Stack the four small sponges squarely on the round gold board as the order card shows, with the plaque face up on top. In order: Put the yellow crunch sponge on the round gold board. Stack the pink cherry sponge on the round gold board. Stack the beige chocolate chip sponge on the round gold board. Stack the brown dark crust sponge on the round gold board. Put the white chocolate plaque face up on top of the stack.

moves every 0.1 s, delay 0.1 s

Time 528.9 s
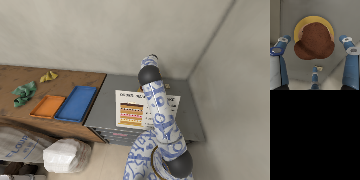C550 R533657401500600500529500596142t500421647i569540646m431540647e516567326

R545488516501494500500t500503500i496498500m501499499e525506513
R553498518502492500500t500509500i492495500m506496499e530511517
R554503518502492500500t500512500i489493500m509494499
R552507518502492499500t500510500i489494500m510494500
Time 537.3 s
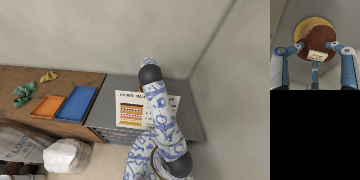C550 R531661397500600504501496600069t500459646i536520646m461523647e516563323

hold
R500499500t500496500i503502500m500501500
R500495500m499501500
R501490500
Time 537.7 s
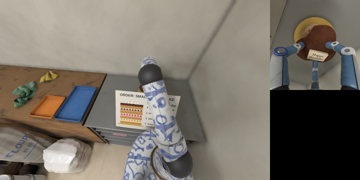C550 R531661397500600504501496600071t500457646i537521646m461523647e516563323

R502482500
R503475500m500499500
R503475500
R502480499
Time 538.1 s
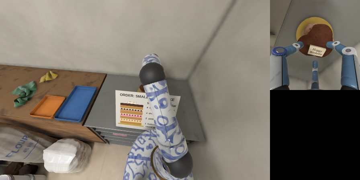C550 R532654397500600504501496600074t500455646i539522646m461523647e517561320

R501489499
hold
hold
hold
R502506505497499503500
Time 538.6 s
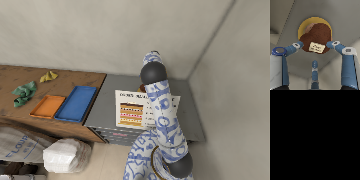C550 R532649397500600504501496600074t500455646i539522646m461523647e518559319

R504512509493499506500
R505518511492500508500
R503521509493500508500
R502516505496500505500
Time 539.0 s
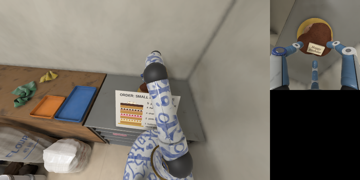C550 R533652399495600497500503600074t500455646i539522646m461523647e522565326

R501510502
R498504499
R495501497e494500498
R494499496
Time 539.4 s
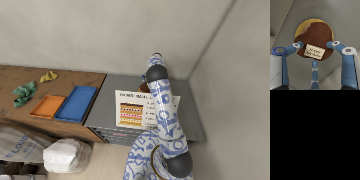C550 R533658401489599492500508600074t500455646i539522646m461523647e524570330

R493499494
R493499494
R493499495
R493499497
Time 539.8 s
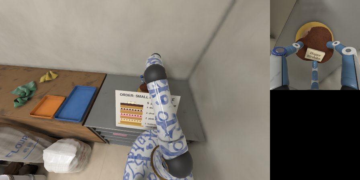C550 R531658399489599493500507600074t500455646i539522646m461523647e522568328

R495499497
Rm501500500
hold
hold
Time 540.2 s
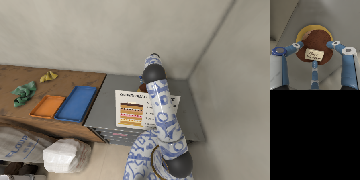C550 R528657398489599493500507600074t500455646i539522646m461523647e521567327

R502493501500500499500
R504485501501500498500t500497500i503502500m498501500
R508478500t500491500i508505500m493504500
R514474499502500498500t500486500i512507500m488507500
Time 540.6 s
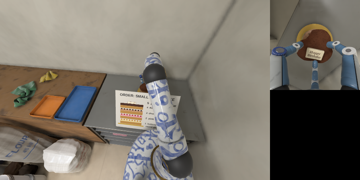C550 R529655398490599493500507600075t500455646i539522646m461523647e521566326

R525472496502500498500t500483500i515509500m485508500
R535472491501500498500t500485500i514508500m486508500
R543478485501500497500
R545486483501500497500e511484488
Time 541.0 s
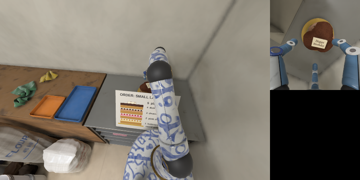C550 R539643396493600496500504600110t500436647i554531647m446531647e525560322

R547490481501500497500e512487490
R546492482501500498500e513489491
R543492484501500498500
R537493486501500497500
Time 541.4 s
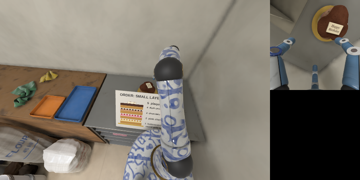C550 R556639389496600498500502600119t500432647i559534647m442534647e530554317

R529495489501500497500
R521497492501500497500
R512498496
hold
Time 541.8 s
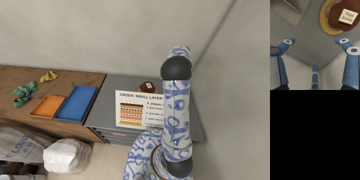C550 R571636384500600500500500600120t500432647i559534647m442534647e534551315

hold
hold
hold
hold
